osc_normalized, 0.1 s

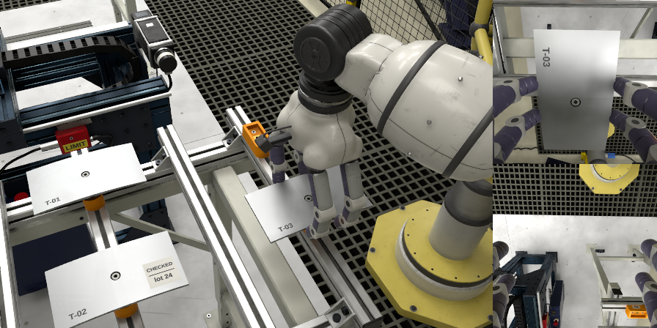R 576 12 236, 0 0 -100, -59 81 0, 202, tips 29 -117 235, 29 116 235, -29 116 235, -29 -116 235. L 566 608 64, 0 0 -100, 56 -83 0, 112, tips 29 70 235, 29 -67 235, -29 -67 235, -29 70 234. Camera 578 1228 783, 12 -68 -72, -98 -18 1

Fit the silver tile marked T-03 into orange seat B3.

[0.000, 0.000, 0.000, 0.000, 0.000, 0.000, -1.00, 0.000, 0.000, 0.000, 0.000, 0.000, 0.000, 0.000, 0.000, 0.000, 0.000, 0.000, 0.000, -0.003, -0.001, -0.007, 0.000, 0.000, 0.000, 0.03, 0.000, 0.050, 0.006, 0.000, -0.081, 0.009, 0.000, -0.081, 0.009, 0.000, 0.085, 0.009]
